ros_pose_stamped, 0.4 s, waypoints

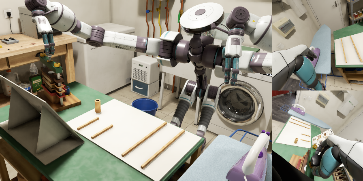R 741 -609 307, 0 0 -100, 58 82 0, 45, tips 21 26 153, 34 91 155, 9 91 154. L 514 251 286, 0 0 -100, -94 -34 0, 119, tips 21 14 152, 30 -130 154, 6 -130 154. Camera 1583 394 684, -78 -44 -44, -50 87 3
right_pose: {position: {x: 0.7412, y: -0.6092, z: 0.3073}, orientation: {x: 0.303, y: 0.953, z: 0.001, w: 0.000}}
right_gripper: {position: 0.0449}
right_thumb: {thumb_x: 0.0211, thumb_y: 0.0256, thumb_z: 0.1530}
right_index: {index_x: 0.0342, index_y: 0.0911, index_z: 0.1546}
right_middle: {middle_x: 0.0090, middle_y: 0.0906, middle_z: 0.1538}
left_pose: {position: {x: 0.5144, y: 0.2515, z: 0.2858}, orientation: {x: 0.819, y: -0.574, z: 0.000, w: 0.001}}
left_gripper: {position: 0.1190}
left_thumb: {thumb_x: 0.0214, thumb_y: 0.0136, thumb_z: 0.1519}
left_index: {index_x: 0.0299, index_y: -0.1296, index_z: 0.1536}
left_middle: {middle_x: 0.0058, middle_y: -0.1301, middle_z: 0.1545}

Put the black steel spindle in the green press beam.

right_pose: {position: {x: 0.7407, y: -0.6099, z: 0.2978}, orientation: {x: 0.279, y: 0.960, z: 0.001, w: 0.000}}
right_gripper: {position: 0.0300}
right_thumb: {thumb_x: 0.0224, thumb_y: 0.0425, thumb_z: 0.1499}
right_index: {index_x: 0.0329, index_y: 0.0818, index_z: 0.1531}
right_middle: {middle_x: 0.0090, middle_y: 0.0832, middle_z: 0.1519}
left_pose: {position: {x: 0.5143, y: 0.2514, z: 0.2858}, orientation: {x: 0.819, y: -0.574, z: 0.000, w: 0.001}}
